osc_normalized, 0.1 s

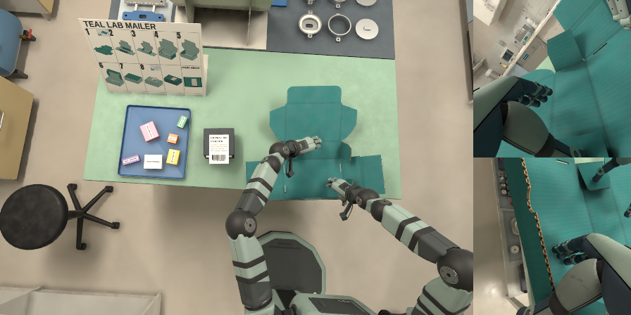R 475 -71 891, -26 -20 -94, 77 54 -33, 81, tips 13 -6 103, 17 89 104, 4 89 105, -11 90 103. L 647 50 907, 12 -26 -96, -40 87 -28, 81, tips 14 7 103, 18 -89 104, 3 -89 105, -10 -90 102. Base. Camera 404 333 1964, 18 0 -98, 6 -100 1

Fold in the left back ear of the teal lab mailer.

[0.000, 0.000, 0.000, 0.000, 0.000, 0.000, -0.98, 0.000, 0.000, 0.000, 0.000, 0.000, 0.000, 0.000, 0.000, 0.000, 0.000, 0.000, 0.000, -0.002, -0.001, -0.003, 0.000, 0.000, 0.000, -1.00, 0.000, 0.000, 0.000, 0.000, 0.000, 0.000, 0.000, 0.000, 0.000, 0.000, 0.000, 0.000, 0.000, 0.000, 0.000]
